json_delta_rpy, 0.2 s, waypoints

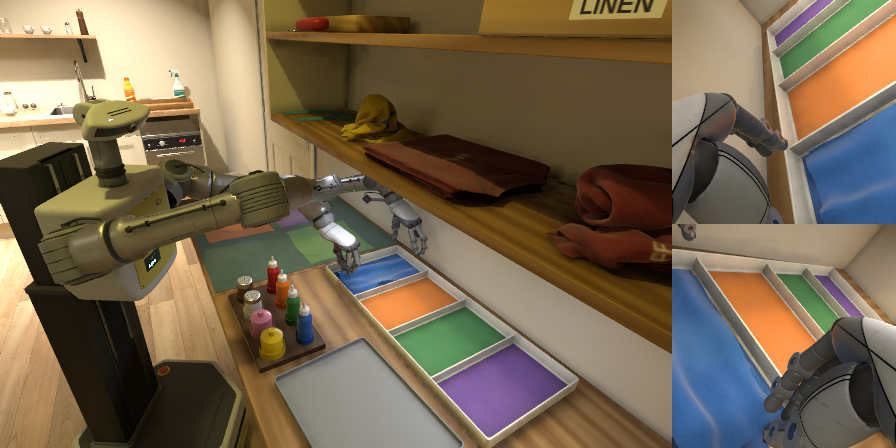R 651 74 73, 6 -3 -100, 85 -52 7, 6, tips 17 40 135, 26 61 135, 7 62 135, -11 43 71. L 848 212 76, 12 -3 -99, -62 78 -10, 104, tips 9 10 133, 25 -108 136, 7 -113 135, -11 -44 72. Base. Camera 627 -852 699, -1 89 -46, 100 2 2

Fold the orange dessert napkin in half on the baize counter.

{"right": {"position": {"x": -2.2, "y": 1.4, "z": 1.6}, "rotation": {"roll": -0.1, "pitch": -0.2, "yaw": 0.0}, "thumb": {"thumb_x": -0.3, "thumb_y": -0.7, "thumb_z": 0.0}, "index": {"index_x": 0.0, "index_y": -0.1, "index_z": 0.0}, "middle": {"middle_x": 0.0, "middle_y": -0.1, "middle_z": -0.5}, "ring": {"ring_x": 0.0, "ring_y": 0.1, "ring_z": 0.4}}, "left": {"position": {"x": -1.9, "y": 1.5, "z": 1.7}, "rotation": {"roll": -0.1, "pitch": -0.2, "yaw": 0.0}, "thumb": {"thumb_x": -0.2, "thumb_y": 0.1, "thumb_z": 0.0}, "index": {"index_x": 0.5, "index_y": -4.9, "index_z": -1.8}, "middle": {"middle_x": 0.1, "middle_y": 0.3, "middle_z": -0.3}, "ring": {"ring_x": 0.0, "ring_y": -0.2, "ring_z": -0.7}}, "base": {"forward": -17.9, "left": 15.6, "turn_left": 0.0}}
